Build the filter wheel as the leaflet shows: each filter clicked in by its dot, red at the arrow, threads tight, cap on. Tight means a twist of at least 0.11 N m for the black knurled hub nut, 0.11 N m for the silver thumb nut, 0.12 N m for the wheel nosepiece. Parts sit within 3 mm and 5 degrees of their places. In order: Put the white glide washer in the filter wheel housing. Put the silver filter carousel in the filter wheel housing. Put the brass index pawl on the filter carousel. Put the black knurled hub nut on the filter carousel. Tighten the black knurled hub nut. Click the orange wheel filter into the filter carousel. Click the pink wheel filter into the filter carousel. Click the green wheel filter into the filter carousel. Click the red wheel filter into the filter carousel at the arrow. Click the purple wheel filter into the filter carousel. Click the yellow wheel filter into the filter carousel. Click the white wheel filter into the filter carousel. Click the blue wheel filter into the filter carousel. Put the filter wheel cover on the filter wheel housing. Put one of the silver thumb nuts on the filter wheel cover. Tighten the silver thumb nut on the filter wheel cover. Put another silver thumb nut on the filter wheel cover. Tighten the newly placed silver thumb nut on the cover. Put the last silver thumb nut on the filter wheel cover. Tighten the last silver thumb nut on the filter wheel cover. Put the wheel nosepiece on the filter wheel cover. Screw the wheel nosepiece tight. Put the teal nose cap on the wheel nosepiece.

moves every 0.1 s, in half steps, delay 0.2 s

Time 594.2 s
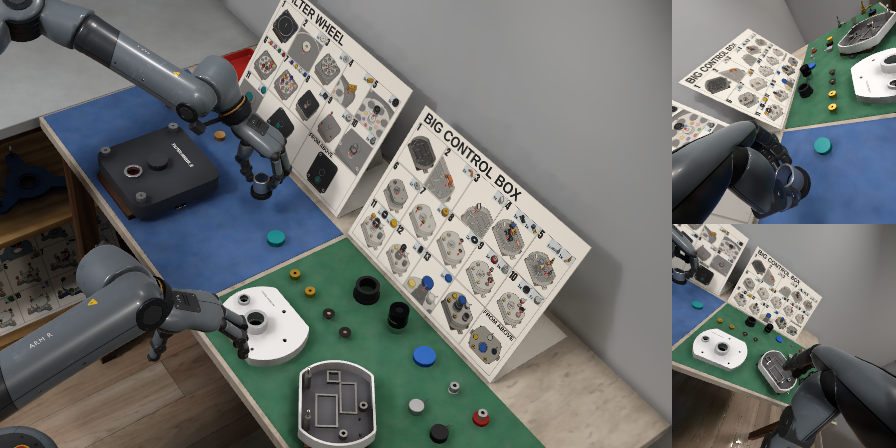C545 R470772452500600499594500534096t517487622i529606623m506607625r482607621e389730377 L485805580499600501404498526027t517475624i525431625m506433624r487459560e377733599

L421500514500502500500t500496499e432482532
L420502512t500497499i500502500r500500501e431488528
L420502510i500501500m500502499e428492524
L420502510499502502500t500495499r500501502e425496523
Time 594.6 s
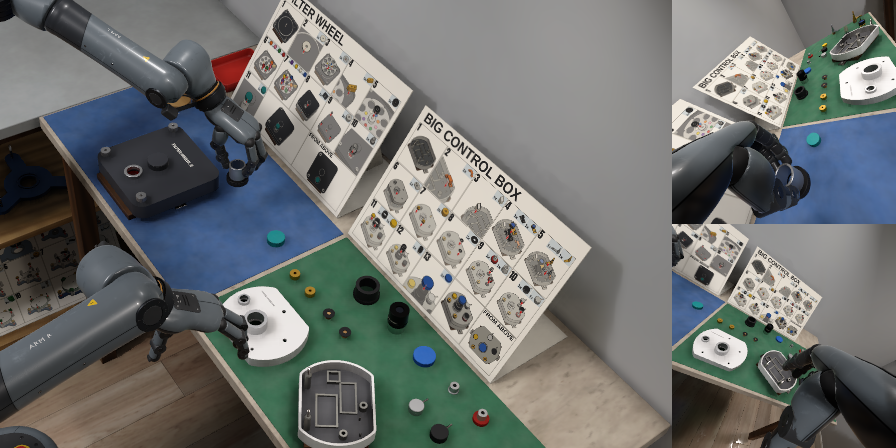C545 R470772452500600499594500534096t517487622i529606623m506607625r482607621e389730377 L471800582499600501404499527026t517474624i525432624m506433624r487458559e364727605

L422500511i500502500m500503500e425500521
L423502513t501493499e424504517
L425502513i500503499m500504499r500500499e425508513
L429500512500502500500t501495499e426510508
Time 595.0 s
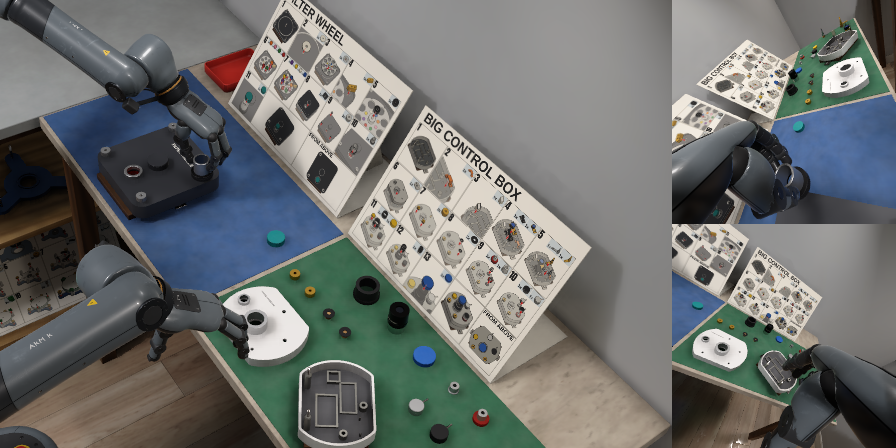C545 R470772452500600499594500534096t517487622i529606623m506607625r482607621e389730377 L454801584499600501404499528026t517475623i525431625m506432625r487459561e348726610

L433498513t500496499i500502499m500503498
L439498511t500497499i500501500m500502499r500500501
L444500509499502502500
L450500508t500493499i500503500m500503499
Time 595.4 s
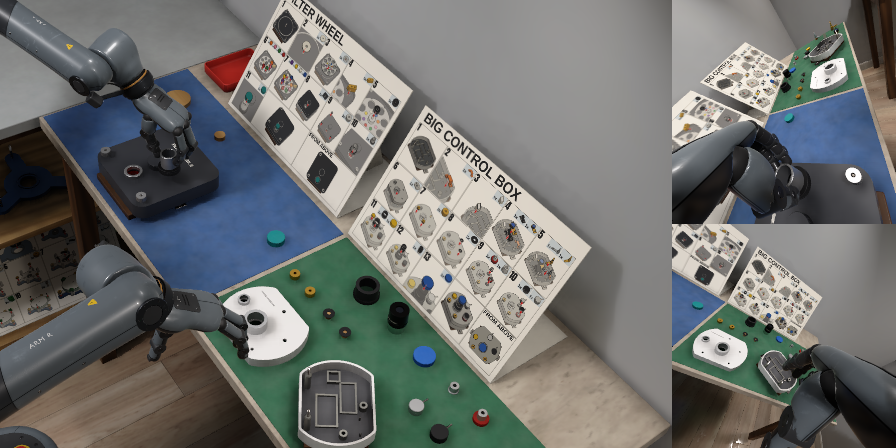C545 R470772452500600499594500534096t517487622i529606623m506607625r482607621e389730377 L438801587500600501404500528026t517475624i525432624m506433624r487459560e331729612

L457502508t501491498i500504499m500505498r500499499
L458504507r500499497
L466508505t501493499i500503499m500504499
L476512503t500494499
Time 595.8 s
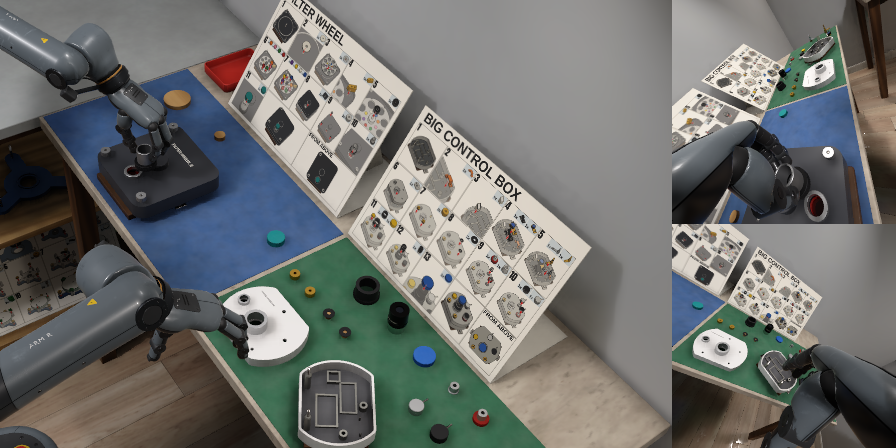C545 R470772452500600499594500534096t517487622i529606623m506607625r482607621e389730377 L427801589499600501404499529025t517474623i525432625m506433624r487459561e319732611

L488516501t500493499
L496516501t500493499
L500514500t500494499i500502500
L500510500t501495499m500503499r500500501
